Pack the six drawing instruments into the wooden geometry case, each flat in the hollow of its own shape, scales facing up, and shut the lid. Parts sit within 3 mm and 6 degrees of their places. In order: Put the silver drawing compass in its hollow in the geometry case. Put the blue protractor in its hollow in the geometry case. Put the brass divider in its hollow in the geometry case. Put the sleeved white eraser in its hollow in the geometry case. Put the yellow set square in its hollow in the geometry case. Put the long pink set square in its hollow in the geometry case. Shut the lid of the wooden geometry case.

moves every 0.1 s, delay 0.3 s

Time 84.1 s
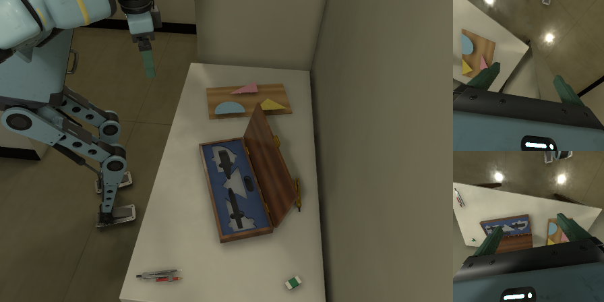C549 R458621421501600500471500596110e403578369 L470629532500600500472500596110e432599595

hold
B499499502
B498495507
B495490513
B493484520
B490479526
B488475532
B487472536
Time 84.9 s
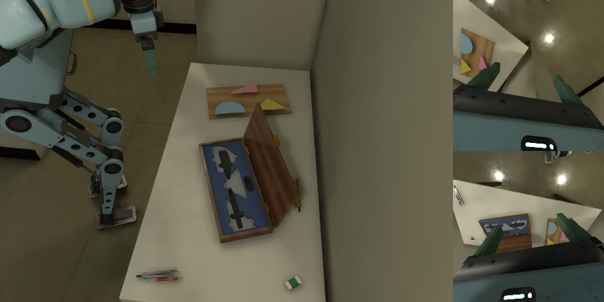C549 R460621421500600500469500595110e405578368 L469629533500600500469500595110e430599595

B486469540
B485466544
B484464547
B484463548
B484463548
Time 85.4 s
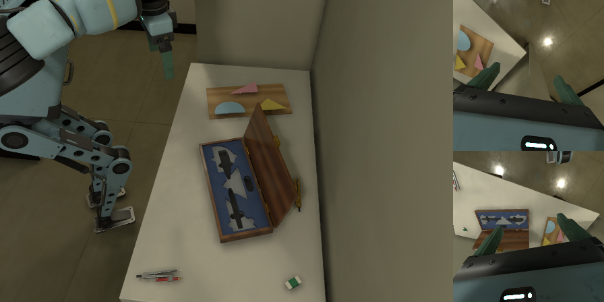C549 R468621419500600500456500590110e419578359 L461629531500600500457500590110e416599588

B483463548
B484464547
B485465544
B486468541
B487472537
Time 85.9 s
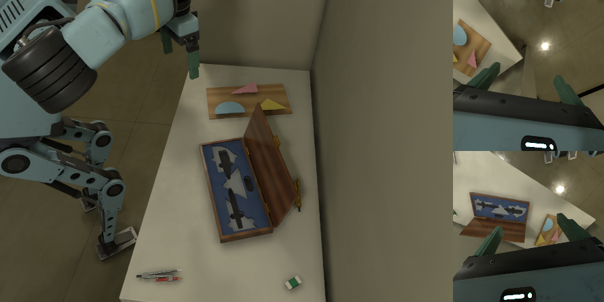C549 R479621418500600500441500581110e442578351 L453629527500600500441500581110e398599575

B488475532
B490479527
B493484521
B495489515
B497494508
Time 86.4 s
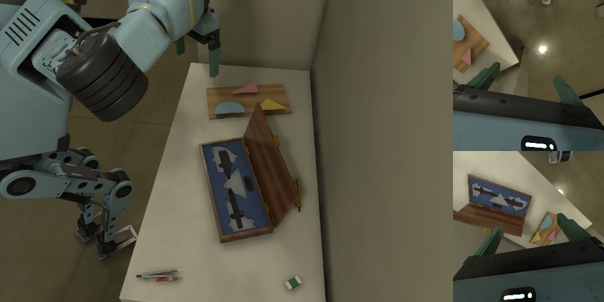C549 R488621419500600500430500571110e462578347 L446629523500600500430500572110e384599562

hold
hold
hold
hold
hold
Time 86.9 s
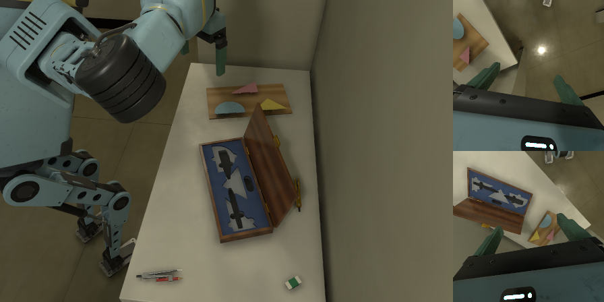C549 R490621420500600500427500569110e469578347 L445629521500600500428500569110e381599557

hold
hold
R499504495500501500500
R498509488500503500492
R496516477499505501500
R494523467498507501485
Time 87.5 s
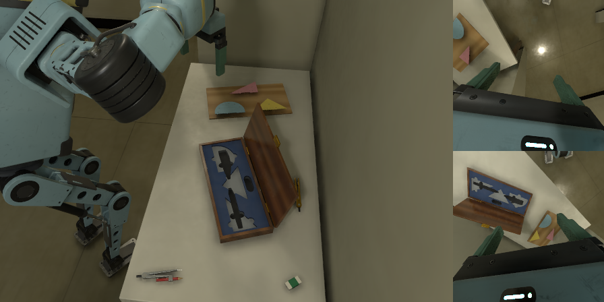C549 R490621420500600500427500569110e468578347 L445629522500600500428500569110e381599557

R493528461499508501500
R492530457499509501493
R492532455498510501500
R492532455498510501492
R492532455498509502500
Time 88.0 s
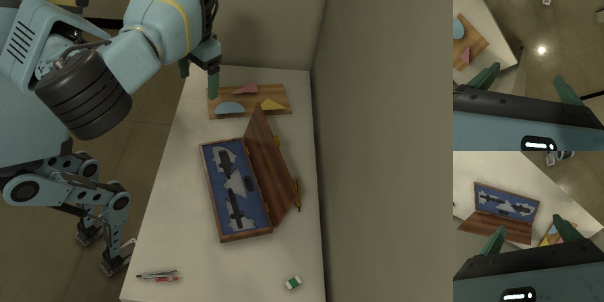C549 R488632406499600499435500576095e455578338 L445629521500600500428500569110e381599557

R492532455499509502493
R492532455499510501500e470502494
R491531455498510501493e474504495
R491532455498510502500e479504496
R492532456499509502493
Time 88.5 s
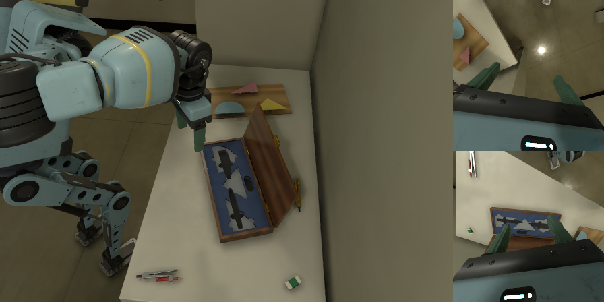C549 R484649382496600498450499586073e433576331 L445629522500600500428500569110e381599557

R492532456499509501500
R492531456498510501492
R492531456498510502500e492510495
R492532456499510502493
R492532456499510502500
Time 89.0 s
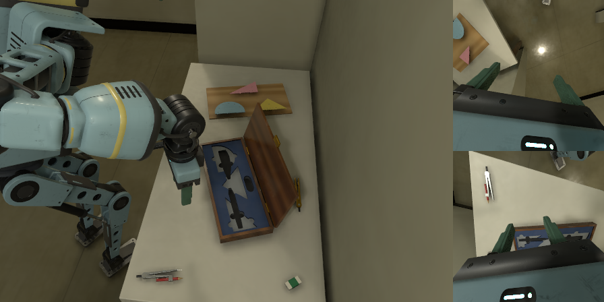C549 R480667358493600498467499594059e422579329 L445629522500600500428500569110e381599557

R492532457499509501495
R493531463499508501500e510507498
R494530469499506501500e514506499
R497524482500504501500
R499517493
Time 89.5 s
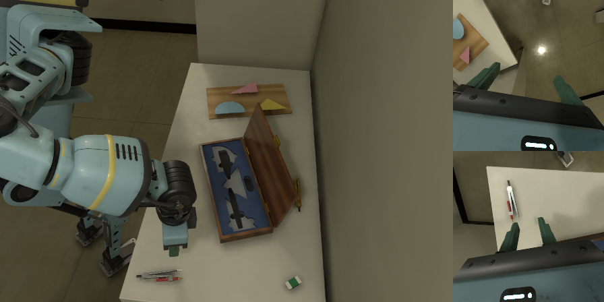C549 R476685334489599499485500599039e421585326 L445629521500600500428500569110e381599557

R500508499
R500502500
hold
hold
R500500500499500500503
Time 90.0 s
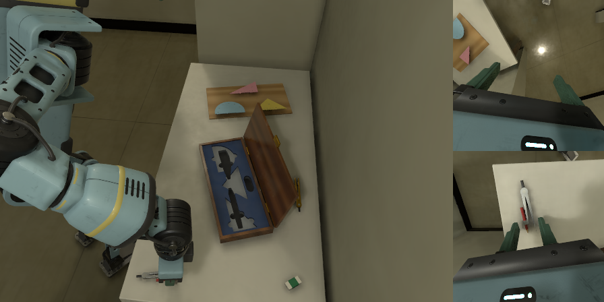C549 R474696325487599500492499600039e426589326 L445629521500600500428500569110e381599557

R500502500
R500504500500500500493
R501504500500500499500
R501504500
R500504500
R500505500
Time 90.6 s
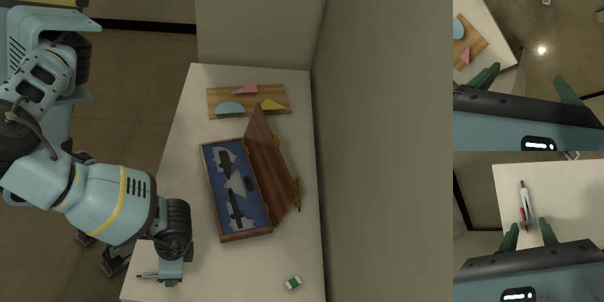C549 R474697325487599499492500600037e426589326 L445629522500600500428500569110e381599557

R500505500
R500504500
R500503500500500500503
R500503500
R500503500500500500496
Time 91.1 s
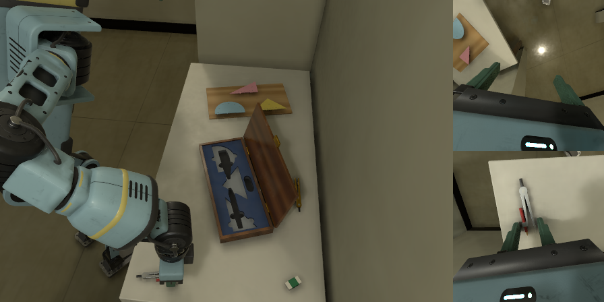C549 R474700325488599499492500600035e427591325 L445629522500600500428500569110e381599557

R500502500
R500500499
hold
hold
hold
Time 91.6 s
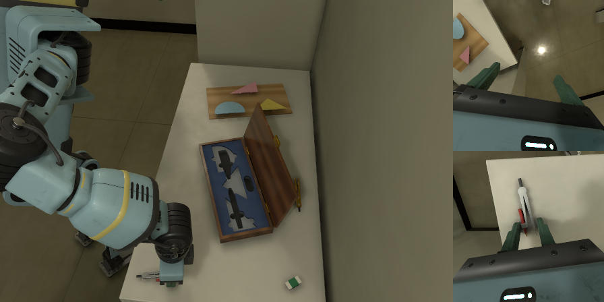C549 R474701325488599499492500600035e428591325 L445629522500600500428500569110e381599557

hold
hold
hold
R500499500500500500485
hold
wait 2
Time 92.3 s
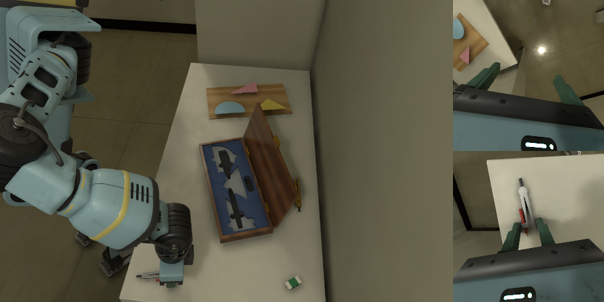C549 R474701325488599499492500600033e428591325 L445629522500600500428500569110e381599557

R500500500500500500494
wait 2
R500494500
R501487502500499500500
R503480509500495500500
R506477518500490500500
R511484531500483501500
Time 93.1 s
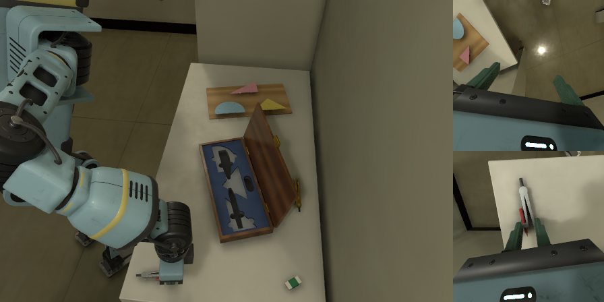C549 R474699325488599499492500600025e427590325 L445629521500600500428500569110e381599557

R516494542500476501500e519497503
R518499547501473500500e524503503
R518500549501472500500e527505503
R518500549500472500500e530508504
R518500549500472500500e533510506
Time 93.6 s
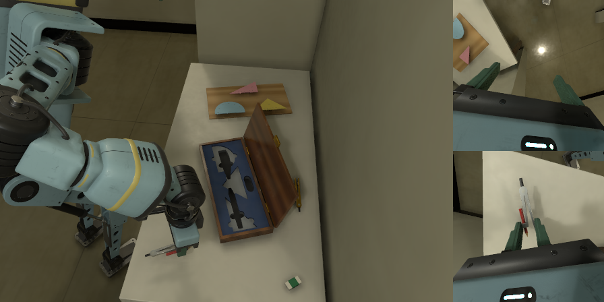C549 R480691340489599495462501592025e430585327 L445629522500600500428500569110e381599557

R518500549501473501500e534512508
R518500548501473501500e535514509
R518500548500472500500e536517511
R518500550500472499500e537519514
R518500550501472500500e537521517
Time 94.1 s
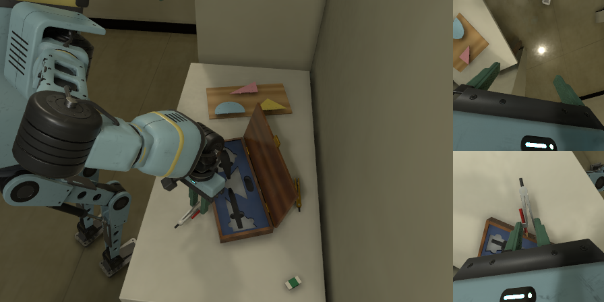C549 R489691367492599490420500561025e447589330 L445629522500600500428500569110e381599557

R519500549501473500500e535522518
R518500549500473500500
R517500547500474500500
R515500541500477500500
R512502534500481500500
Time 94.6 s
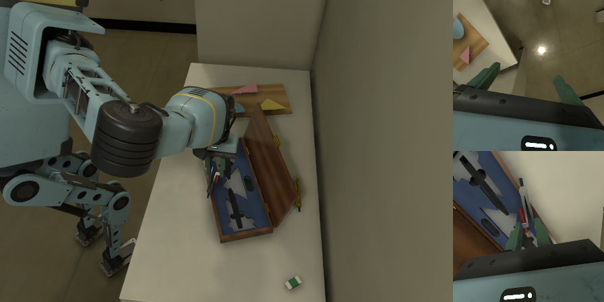C549 R499691394499599488401500512025e467600338 L445629521500600500428500569110e381599557

R507506521500488500500
R503509509500495500500
R501507502
hold
R500500500
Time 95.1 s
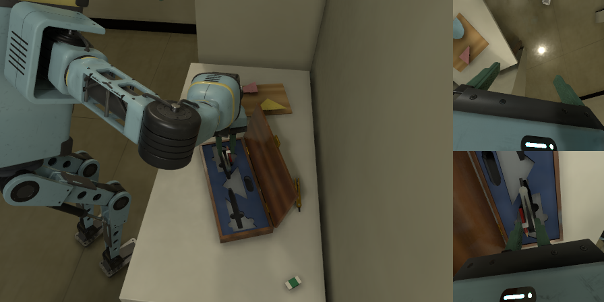C549 R505692411502599488403500478025e481610350 L445629522500600500428500569110e381599557

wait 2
R498502500
R496504499501499499500
R496506499
R498506500500500500500
R500505501
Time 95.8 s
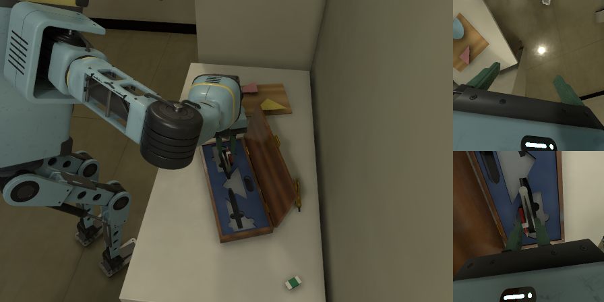C549 R505694411502599488403500478025e482611351 L445629522500600500428500569110e381599557

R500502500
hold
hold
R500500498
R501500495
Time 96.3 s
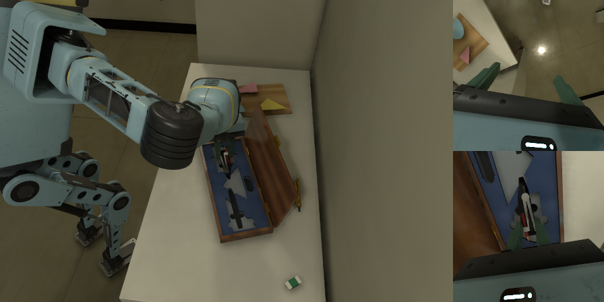C549 R504696411503599488403500477025e482611351 L445629522500600500428500569110e381599557

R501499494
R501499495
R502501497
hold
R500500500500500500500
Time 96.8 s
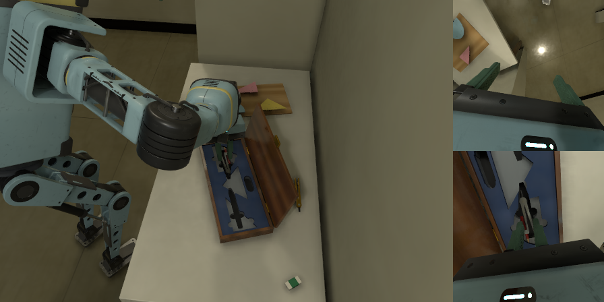C549 R504696409503599489403500477019e481610350 L445629521500600500428500569110e381599557

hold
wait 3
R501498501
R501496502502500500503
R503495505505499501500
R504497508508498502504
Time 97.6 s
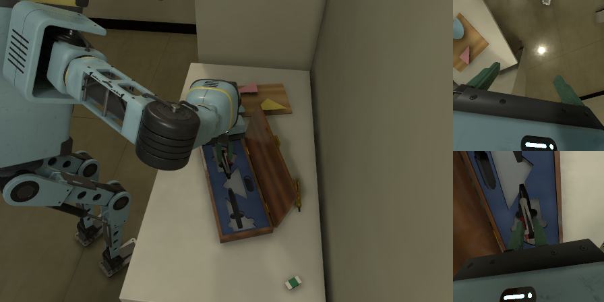C549 R504696409503599489403500477019e480610349 L445629522500600500428500569110e381599557

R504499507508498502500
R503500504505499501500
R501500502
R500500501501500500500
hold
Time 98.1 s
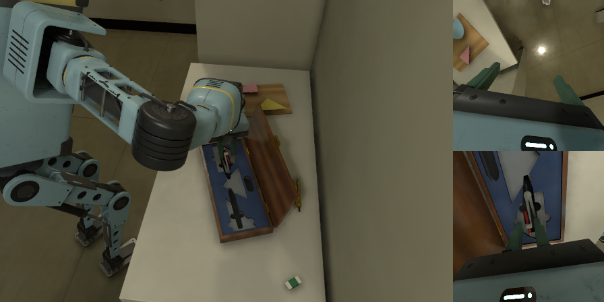C549 R506694412501600499403501475023e479608348 L445629522500600500428500569110e381599557

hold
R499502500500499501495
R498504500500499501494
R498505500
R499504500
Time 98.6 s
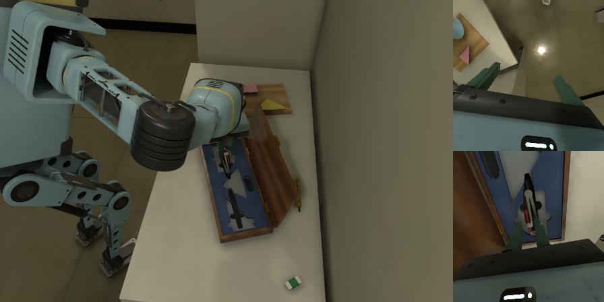C549 R506694412501600501403501474023e479608348 L445629522500600500428500569110e381599557

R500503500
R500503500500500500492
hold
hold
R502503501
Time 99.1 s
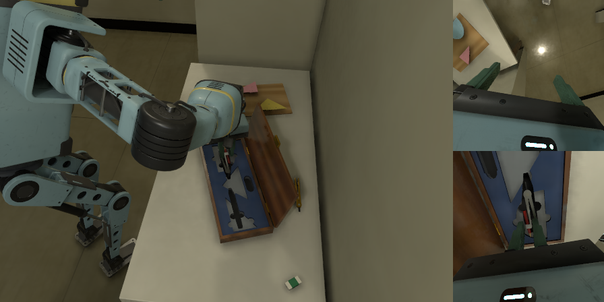C549 R505695412499600500404499474011e479608348 L445629521500600500428500569110e381599557

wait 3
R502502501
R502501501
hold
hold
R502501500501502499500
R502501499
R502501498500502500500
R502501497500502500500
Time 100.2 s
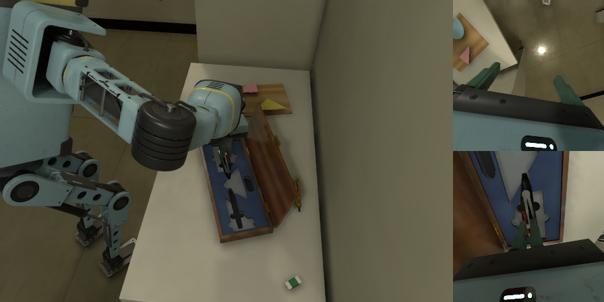C549 R505695412499600501404499474009e479608348 L445629522500600500428500569110e381599557

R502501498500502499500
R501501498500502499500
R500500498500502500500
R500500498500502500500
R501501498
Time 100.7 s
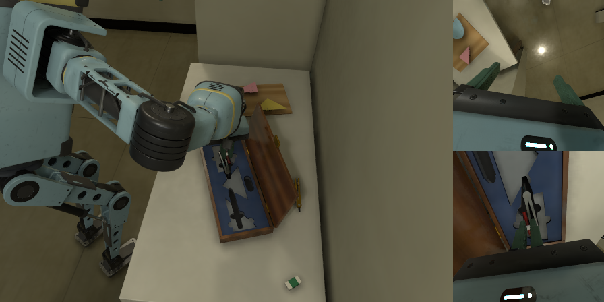C549 R506696411500600501403500477008e479608347 L445629521500600500428500569110e381599557

R501501498500501500500
R501501498
R500502498
R500502498
R500502498
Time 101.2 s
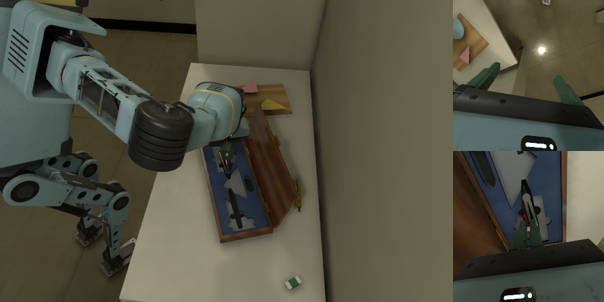C549 R506696410500600501402500480008e478607347 L445629522500600500428500569110e381599557

hold
hold
R500501499
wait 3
R500501499
R501502499499501500500
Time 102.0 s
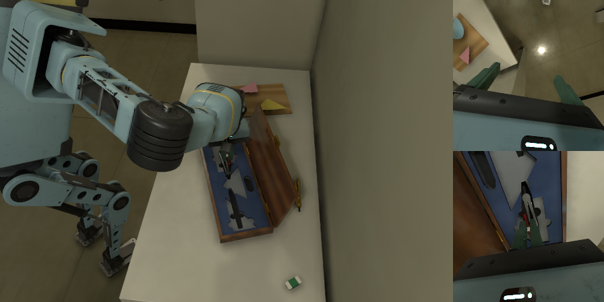C549 R506696410500600501402500480008e478607347 L445629522500600500428500569110e381599557

R501502498499502500500
R501502498500502500500
hold
R501501498500501500500
R501501498
R501501498500501500500
R500501499
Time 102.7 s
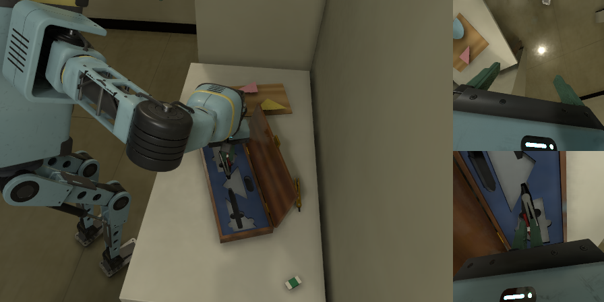C549 R506696409500600501402500482008e478607347 L445629522500600500428500569110e381599557

R500501499
R500502500
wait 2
R500497500500500500507
R500491500500500500532
R501487500
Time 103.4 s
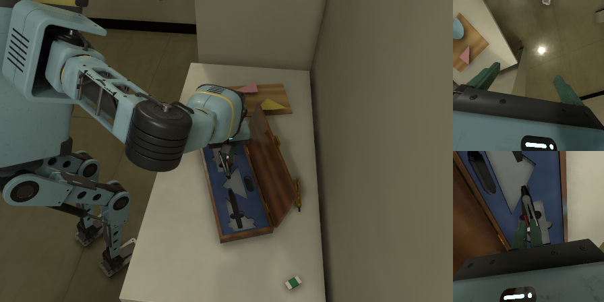C549 R507697408500600501401500484008e477607346 L445629522500600500428500569110e381599557

R502487500
R500493500
hold
hold
hold
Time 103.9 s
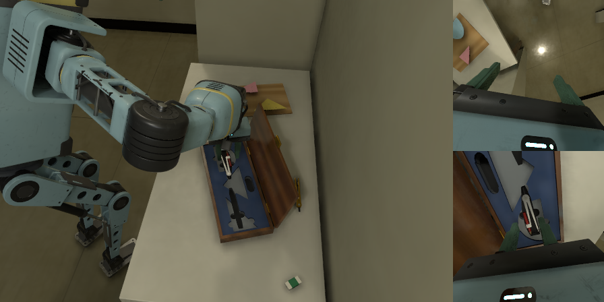C549 R507692408500600501401500484040e476605345 L445629522500600500428500569110e381599557

R500494500
R500487502500499500505
R500480509500494500500
R501477517500487500507
R501486529499479500500
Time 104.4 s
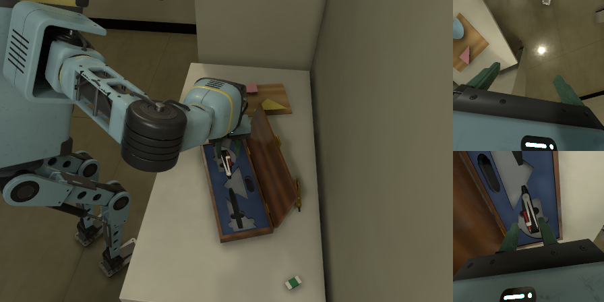C549 R507690408500600501401500483040e476605345 L445629522500600500428500569110e381599557

R501498538499472501505
R501505542500469501500
R502506542500469500505
R501506543500468500500
R501506543500468500504
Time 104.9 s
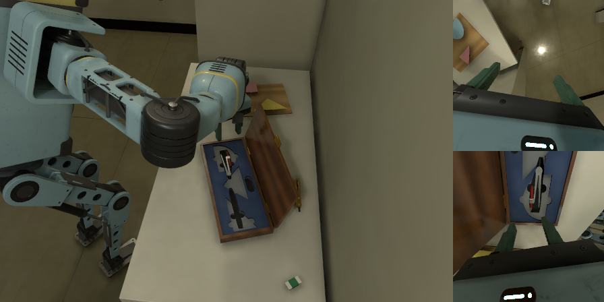C549 R507683422499600500414500449052e482609351 L445629522500600500428500569110e381599557

R501506542500468500500e518517535
R501506542500468500505e517514538
R501506542500469500500
R500506542500469500503
R501506537500472499500
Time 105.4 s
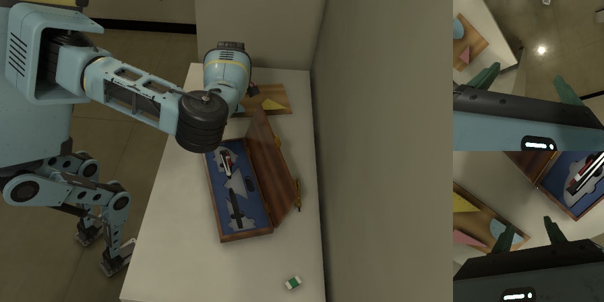C549 R508687445499600500458500409066e493621369 L445629522500600500428500569110e381599557

R501507530500477499500
R500509518500486500500
R500510508501494500500
R500507502501498500500
hold
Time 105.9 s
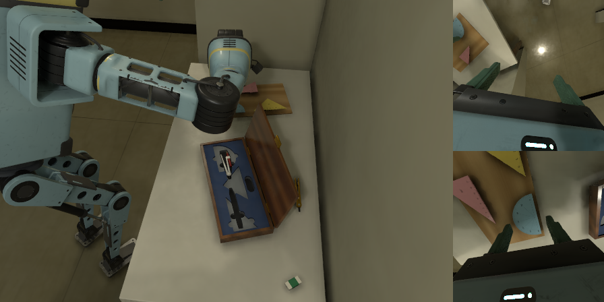C549 R508690465500600499508499400069e499627389 L445629522500600500428500569110e381599557

R500500500
hold
R500501500500500500496
R499504499
R499508499500501500500
R499510499
R500509499
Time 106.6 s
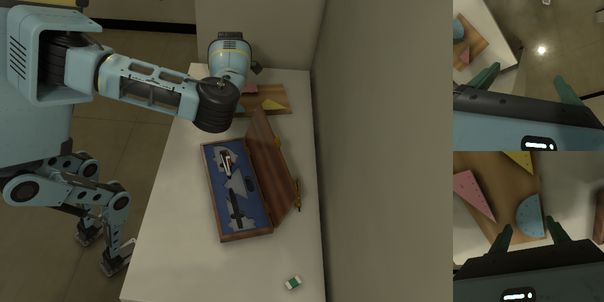C549 R508693466500600500511500401068e499629390 L445629522500600500428500569110e381599557

R500505500
hold
hold
R500500500500500499485
hold
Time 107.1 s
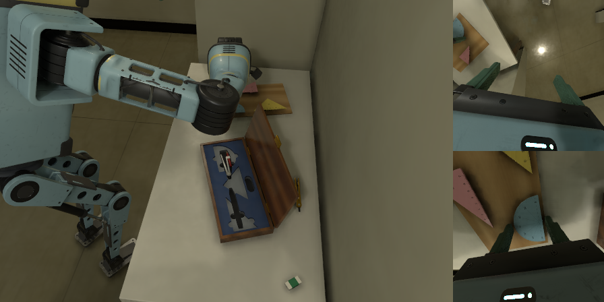C549 R508697465500600500510500400065e499630390 L445629522500600500428500569110e381599557

hold
hold
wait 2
R500494500500502500500
R500486499500505500500
R500474495500511500500
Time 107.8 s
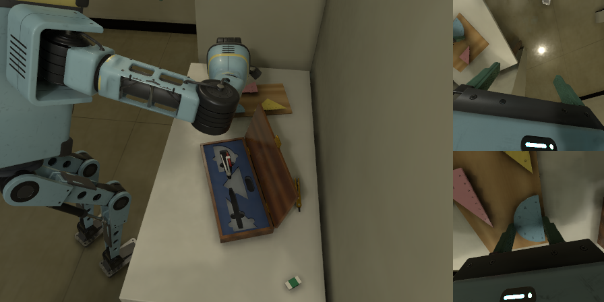C549 R508697465501600500510500400055e499630391 L445629522500600500428500569110e381599557

R500468488500518501500
R499474474500526501500
R498486462500531500500
R498496453500534500500
R497503450500535500500
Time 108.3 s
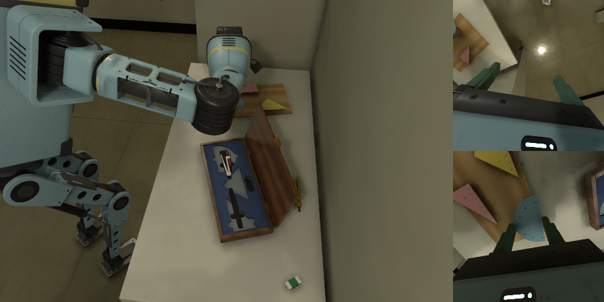C549 R508685462500600500489500401055e499627387 L445629522500600500428500569110e381599557

R497506450501534500500
R497507450501534500500
R497507450500534501500
R498506450500534501500
R498506455500530500500
